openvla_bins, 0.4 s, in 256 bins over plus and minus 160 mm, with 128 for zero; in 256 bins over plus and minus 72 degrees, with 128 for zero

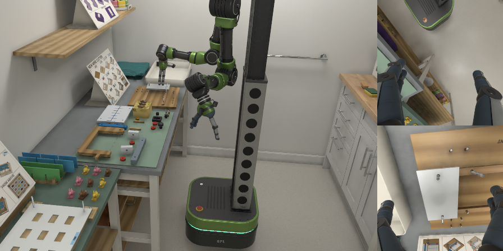R -182 -314 2474, -7 90 44, -4 43 -90, 126, tips 0 -95 132, 12 94 134, -12 94 134. L 77 25 1659, -2 86 51, 73 36 -58, 126, tips 0 75 145, 12 -74 147, -12 -74 147. Base. Camera 949, 3 -89 -46

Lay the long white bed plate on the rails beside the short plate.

128 128 129 128 128 128 255 128 128 128 128 127 128 128 128 128 128 127 129 128 128 128 255 128 128 128 128 128 128 128 128 128 128 133 133
